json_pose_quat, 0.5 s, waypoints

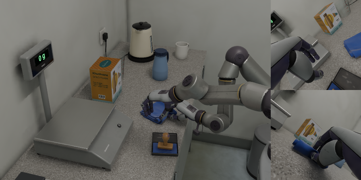R 562 -175 24, 70 -31 -65, 59 -26 76, 1, tips 21 49 133, 24 68 139, 5 65 138, -13 59 134. L 589 11 154, 20 -6 -98, -92 32 -21, 34, tips 16 -26 137, 25 -76 138, 5 -76 138, -14 -77 134. Camera 384 1088 927, 22 -83 -52, -97 -26 -1
{"right": {"position": [0.562, -0.175, 0.024], "rotation": [0.352, 0.761, 0.494, 0.231], "gripper": 0.001, "thumb": [0.021, 0.049, 0.133], "index": [0.024, 0.068, 0.139], "middle": [0.005, 0.065, 0.138], "ring": [-0.013, 0.059, 0.134]}, "left": {"position": [0.589, 0.011, 0.154], "rotation": [0.062, -0.577, 0.810, -0.084], "gripper": 0.034, "thumb": [0.016, -0.026, 0.137], "index": [0.025, -0.076, 0.138], "middle": [0.005, -0.076, 0.138], "ring": [-0.014, -0.077, 0.134]}}

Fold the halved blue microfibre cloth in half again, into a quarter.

{"right": {"position": [0.556, -0.173, 0.023], "rotation": [0.354, 0.760, 0.493, 0.231], "gripper": 0.000, "thumb": [0.021, 0.071, 0.123], "index": [0.022, 0.046, 0.130], "middle": [0.005, 0.055, 0.133]}, "left": {"middle": [0.005, -0.077, 0.138]}}
